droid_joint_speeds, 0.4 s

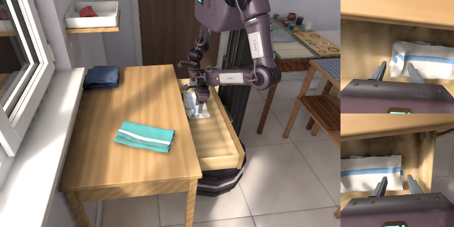R joints -48 28 -35 109 17 -51 44, 89 -147 705, 6 3 -100, -26 -97 -4, 53. L joints -5 35 -72 103 -9 -64 69, 146 56 706, 4 -6 -100, -26 -97 5, 57. Torso joints 824. Base. Camera 707 1032 1577, -29 -72 -64, -93 37 0

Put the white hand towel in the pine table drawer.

[-0.01, 0.01, 0.00, 0.03, 0.01, -0.01, 0.00, 0.51, -0.01, 0.01, 0.00, 0.02, 0.00, -0.01, 0.00, 0.51, 0.000, 0.000, 0.000, 0.000]
